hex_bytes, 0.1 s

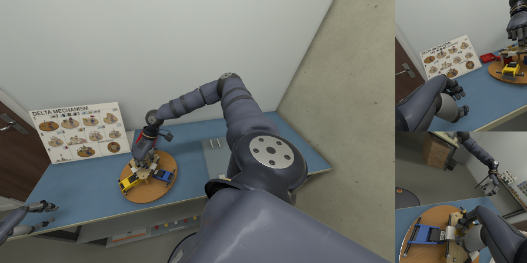R -226 541 321, 1 100 1, -64 1 -77, 11, tips 13 34 124, 24 60 126, 6 59 125, -10 40 62, -21 39 56. L -545 566 120, 27 88 38, 19 34 -92, 20, tips 15 -30 124, 21 -64 126, 4 -64 125, -12 -65 122, -27 -67 110. Base. Head -55 46. Camera 667, 0 72 70, 100 0 0

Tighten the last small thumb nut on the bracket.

8008008007FE801989FFF8008008008008008008008008008017FE7EF800800800800800800800800800CC3800800800800800800800800800800800800800800800800800800800800
